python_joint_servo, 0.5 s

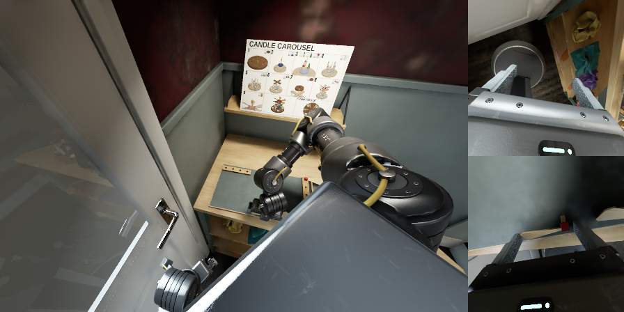R joints 65 51 -123 129 -57 -59 33, 296 -349 32, 23 -13 -97, -78 -62 -10, 103. L joints -5 5 -55 122 0 -100 60, 253 -18 60, 13 -22 -97, 7 -97 23, 110. Torso joints 902. Base. Head -38 47. Camera 113 -49 748, 54 -42 -73, -62 -79 0
right.servo_j([1.131, 0.889, -2.146, 2.245, -0.991, -1.023, 0.570])
right.gripper.move(0.103)
left.servo_j([-0.082, 0.088, -0.964, 2.128, 0.006, -1.750, 1.049])
left.gripper.move(0.110)
torso.move(0.902)
base.move(0.000, 0.000, 0.000)
head.move(-0.664, 0.814)

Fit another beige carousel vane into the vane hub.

right.servo_j([1.130, 0.890, -2.146, 2.244, -0.989, -1.023, 0.568])
right.gripper.move(0.099)
